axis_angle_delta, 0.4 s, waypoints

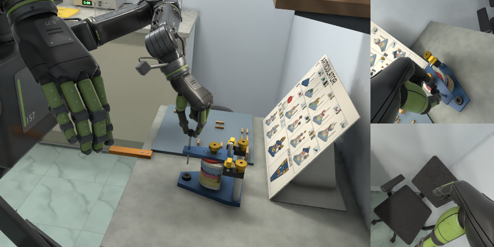R 357 -309 379, 0 0 -100, 86 -51 0, 96, tips 15 -12 123, 21 106 124, 4 106 125, -13 107 122, -28 104 102. L 446 84 158, -1 1 -100, -95 30 1, 1, tips 16 -36 124, 16 -60 125, 6 -45 63, -11 -43 56, -22 -42 51. Base. Camera 583 -726 645, -16 85 -49, 97 22 7

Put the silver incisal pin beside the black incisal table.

right position: 0.0 0.0 0.0; rotation: -0.37 -0.93 0.03 0.1
left position: 0.0 0.0 -3.4; rotation: -0.66 -0.74 0.14 0.1; gripper: 0.0; thumb: 0.2 -1.3 -0.5; index: 0.2 1.3 -0.4; middle: 0.0 0.0 0.0; ring: 0.0 0.0 0.0; little: 0.1 0.1 0.1
base: 0.0 0.0 0.0
